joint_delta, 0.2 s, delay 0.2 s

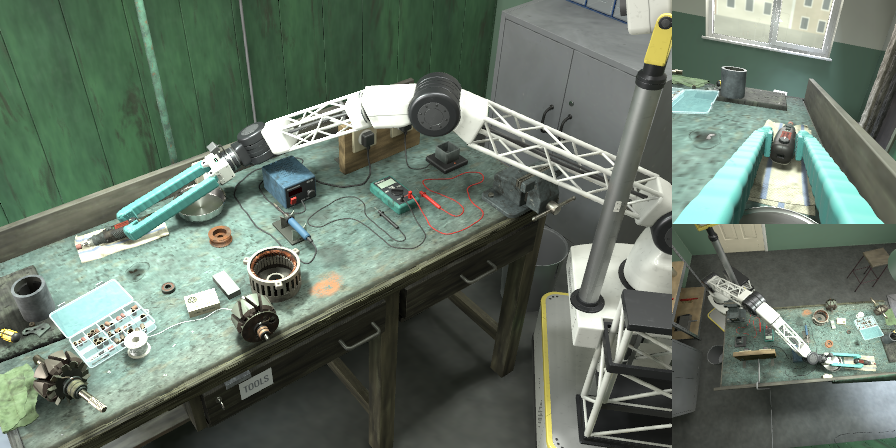R joints -89 63 51 91 38 70, -178 1441 40, -61 73 -31, 75 66 6, 39. Torso joints 230. Camera -1453 581 1199, 75 17 -64, 20 -98 -3

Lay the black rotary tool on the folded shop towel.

R500508489491500510471
